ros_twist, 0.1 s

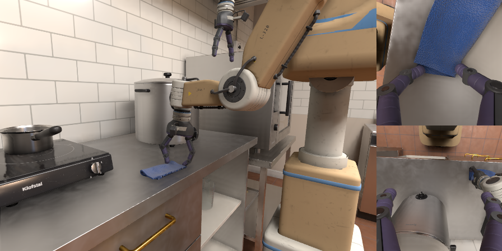R 347 0 1296, 0 0 -100, 0 100 0, 126, tips 0 -74 146, 0 74 147. L 417 194 920, 10 4 -99, 91 39 11, 46, tips 0 33 146, 0 -30 146. Camera -11 733 1159, 57 -81 -16, -82 -58 1

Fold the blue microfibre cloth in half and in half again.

right_twist: {linear: {x: 0.000, y: 0.000, z: 0.000}, angular: {x: 0.00, y: 0.00, z: 0.00}}
right_gripper: {position: 0.126}
right_thumb: {thumb_x: 0.000, thumb_y: 0.000, thumb_z: 0.000}
right_index: {index_x: 0.000, index_y: 0.000, index_z: 0.000}
left_twist: {linear: {x: 0.000, y: 0.000, z: 0.000}, angular: {x: 0.00, y: 0.00, z: 0.00}}
left_gripper: {position: 0.028}
left_thumb: {thumb_x: 0.000, thumb_y: -0.066, thumb_z: -0.015}
left_index: {index_x: 0.000, index_y: 0.103, index_z: -0.025}
